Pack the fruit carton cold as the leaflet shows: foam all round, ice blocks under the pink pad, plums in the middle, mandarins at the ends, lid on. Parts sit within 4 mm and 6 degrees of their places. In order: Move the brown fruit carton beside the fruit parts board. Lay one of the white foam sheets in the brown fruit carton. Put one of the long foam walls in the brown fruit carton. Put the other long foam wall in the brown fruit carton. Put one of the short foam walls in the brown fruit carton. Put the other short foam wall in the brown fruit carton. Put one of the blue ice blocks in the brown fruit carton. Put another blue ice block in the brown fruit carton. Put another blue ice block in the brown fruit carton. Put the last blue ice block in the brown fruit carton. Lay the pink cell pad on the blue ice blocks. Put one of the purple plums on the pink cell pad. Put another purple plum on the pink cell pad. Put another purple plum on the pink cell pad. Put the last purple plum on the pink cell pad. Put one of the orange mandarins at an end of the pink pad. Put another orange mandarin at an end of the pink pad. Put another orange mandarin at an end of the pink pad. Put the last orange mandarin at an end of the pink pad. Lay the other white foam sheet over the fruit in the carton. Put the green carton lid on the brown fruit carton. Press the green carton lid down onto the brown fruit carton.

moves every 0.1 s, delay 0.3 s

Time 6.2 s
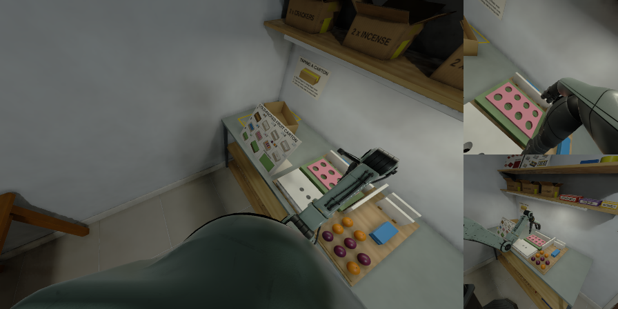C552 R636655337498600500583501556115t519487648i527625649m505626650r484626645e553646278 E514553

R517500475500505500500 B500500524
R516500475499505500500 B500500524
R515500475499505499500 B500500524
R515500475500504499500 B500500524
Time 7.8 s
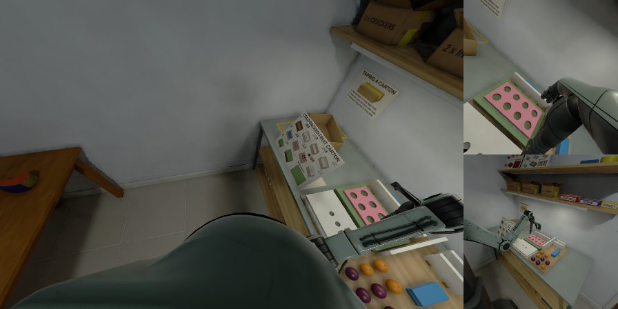C552 R663655293499600501595501530115t519487648i527625649m505626650r484626645e564644261 E514553

R508500478499504500500 B500500518
R507500478499504500500 B500500518
R507500478500504500500 B500500518
R506500478500504500500 B500500517
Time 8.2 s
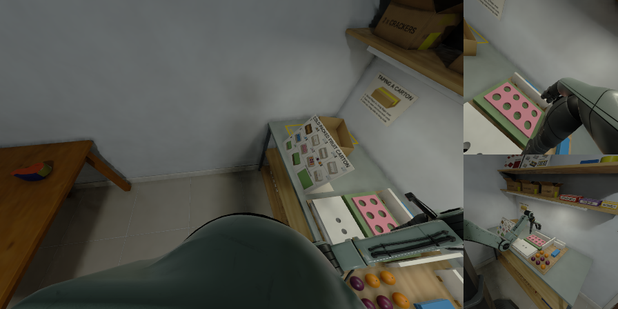C552 R666655282499600502597501524115t519487648i527625649m505626650r484626645e566644256 E514553

R505499480500503500500 B500500516
R505499480500503500500 B500500516
R505500480500503500500 B500500515
R505500481500503500500 B500500515
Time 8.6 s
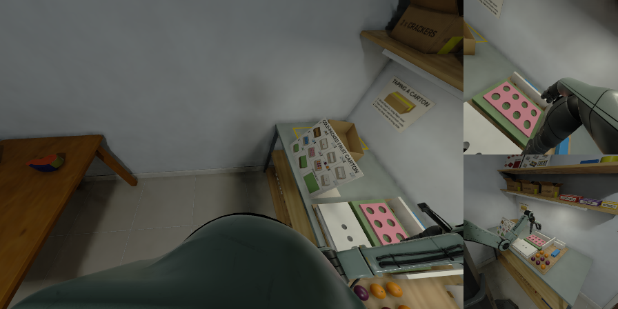C552 R669655273498600501598501518115t519487648i527625649m505626650r484626645e567643253 E514553

R504500482499503500500 B500500514
R504499482499503499500 B500500513
R504500482500503499500 B500500513
R503500484500503500500 B500500513
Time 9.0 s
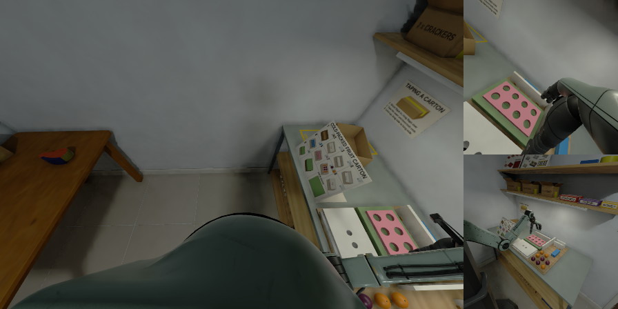C552 R672655264498600502599502514115t519487648i527625649m505626650r484626645e569642249 E514553

R502500485500503500500 B500500512
R502500485500503500500 B500500510
R502500485500502500500 B500500510
R502499486500502500500 B500500510
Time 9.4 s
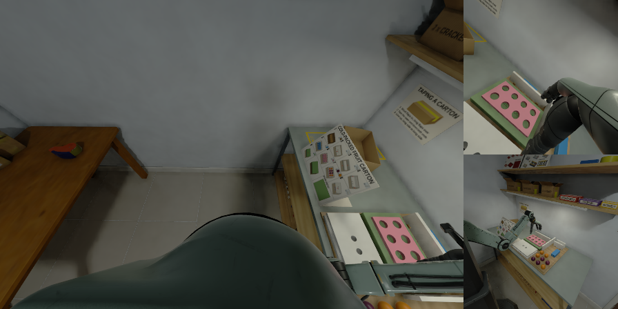C552 R673655256499600501600501509115t519487648i527625649m505626650r484626645e569642246 E514553

R502500488500502500500 B500500509
R502500489500502500500 B500500508
R501500489500502500500 B500500507
R501500489499502500500 B500500507
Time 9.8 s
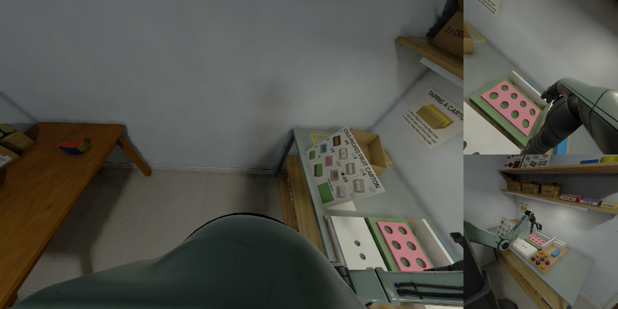C552 R674655250499600501600501506115t519487648i527625649m505626650r484626645e570641244 E514553

R501500490 B500500506
R501499492500501500500 B500500505
R500499493 B500500504
R500500494500501500500 B500500504
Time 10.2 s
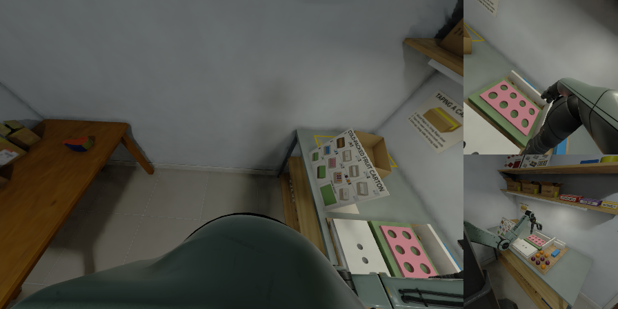C552 R675655244499600501600501502115t519487648i527625649m505626650r484626645e570641242 E514553

R500500495 B500500504
R500500496500501500500
R500500496 B500500501
R501500495500501500500
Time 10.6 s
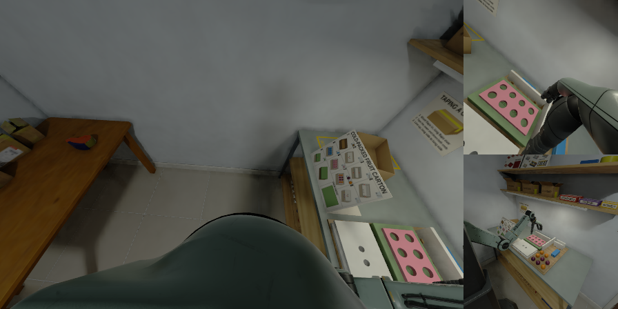C552 R675655241499600501600501501115t519487648i527625649m505626650r484626645e570641240 E514553

hold
R500499498
R499500498 B501500500
R499500498 B502500500
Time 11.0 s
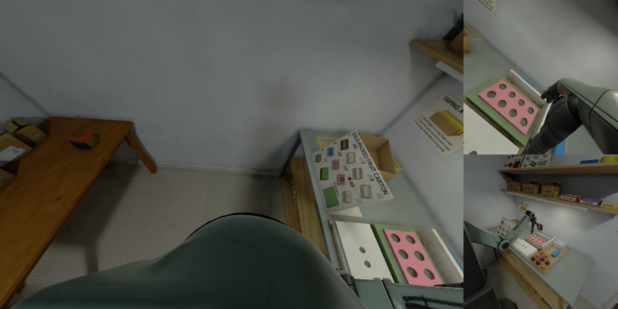C552 R675655239499600501600501500115t519487648i527625649m505626650r484626645e570641240 E514553

R499500498 B502500500
R499500498 B503500500
R499500496 B504500500
R499499496 B504500500
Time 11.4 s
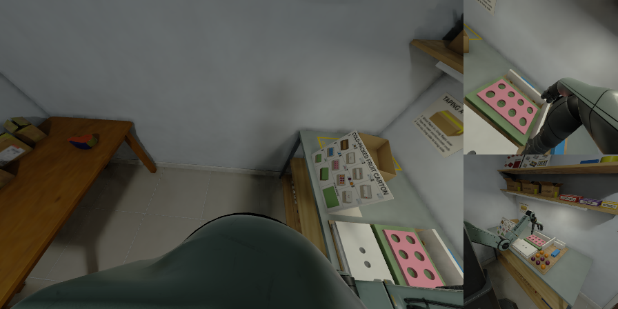C552 R675655238499600501600501500115t519487648i527625649m505626650r484626645e570641239 E514553

R499499496 B504500500
R499500495 B505500500
R498500494 B506500500
R498500494 B506500500
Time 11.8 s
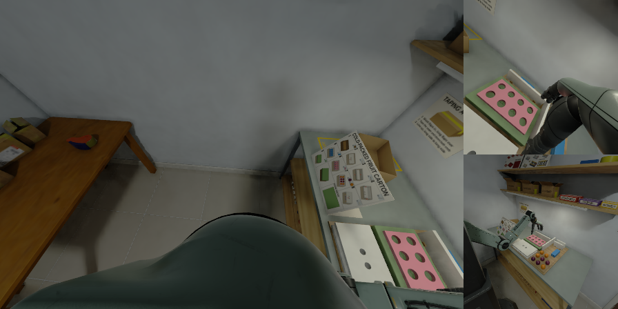C552 R675655237499600501600501500115t519487648i527625649m505626650r484626645e570641239 E514553

R498500494 B507500500
R498500493 B507500500
R498500493 B508500500
R498500492 B508500500
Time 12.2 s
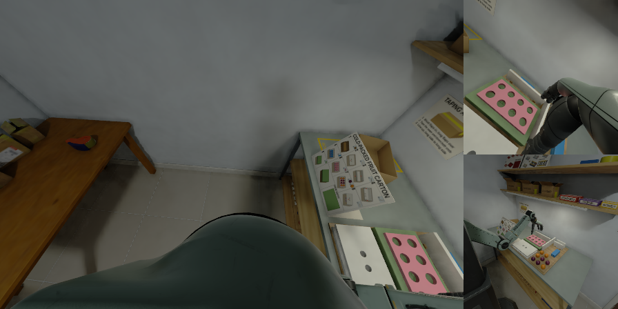C552 R674655234499600501600501500115t519487648i527625649m505626650r484626645e570641237 E514553

R498500492 B509500500
R498500492 B509500500
R497500491 B510500500
R497500490 B510500500
